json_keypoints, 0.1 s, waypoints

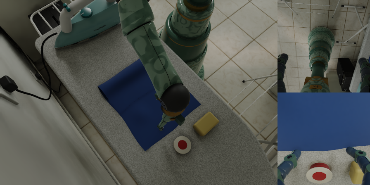R 336 -487 917, 12 0 -99, 0 100 0, 56, tips 0 -34 97, 0 33 97. L 357 -25 1234, 0 0 -100, 0 -100 0, 83, tips 0 50 96, 0 -49 97. Camera 383 -651 1533, -27 23 -94, 63 77 1
{"right": {"points": [321.8, -487.4, 1036.3, 335.9, -525.2, 917.0, 335.8, -448.8, 917.2], "thumb": [0.0, -34.3, 96.5], "index": [0.0, 33.0, 97.1]}, "left": {"points": [357.6, -25.7, 1353.6, 357.4, -77.0, 1233.5, 357.3, 26.2, 1233.8], "thumb": [0.0, 49.7, 96.4], "index": [0.0, -49.3, 96.7]}}

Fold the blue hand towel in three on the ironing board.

{"right": {"points": [323.6, -488.0, 1019.0, 337.9, -528.6, 899.7, 337.7, -446.7, 899.9], "thumb": [0.0, -36.6, 96.3], "index": [0.0, 36.4, 96.7]}, "left": {"points": [358.2, -25.2, 1353.4, 358.1, -76.6, 1233.4, 358.0, 26.6, 1233.5]}}
